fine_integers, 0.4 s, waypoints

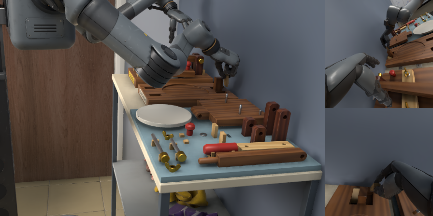R 685 -74 905, 27 30 -92, 86 -50 9, 0, tips 16 35 123, 24 55 124, 6 45 63, -14 42 57. L 652 235 980, 9 -19 -98, -39 90 -21, 96, tips 17 13 122, 29 -106 123, 6 -107 125, -18 -107 121. Base. Camera -92 -1167 1246, 41 85 -34, 91 -41 6
68469,-7433,90483,-25451,-15042,-5924,0,1631,3526,12299,2420,5492,12435,560,4503,6300,-1350,4226,5654,65225,23527,97976,-6255,30138,-3172,9600,1687,1267,12195,2906,-10601,12348,560,-10694,12458,-1799,-10700,12100,0,0,0

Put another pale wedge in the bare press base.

68411,-7724,88968,-25429,-14952,-6039,0,1808,4303,12074,2325,4780,12151,560,4505,6291,-1340,4230,5646,65173,23450,98037,-6251,30136,-3174,9600,1688,1267,12195,2906,-10601,12348,560,-10693,12458,-1799,-10700,12100,0,0,0
